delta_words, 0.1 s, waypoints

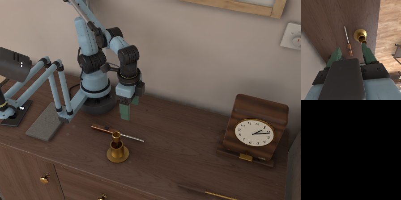R -50 752 735, 0 100 -1, -34 -1 -94, 66. Camera 946, 2 70 72, 100 -2 0

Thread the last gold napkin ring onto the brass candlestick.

R right 7 up 6 away 5 tipaway 0
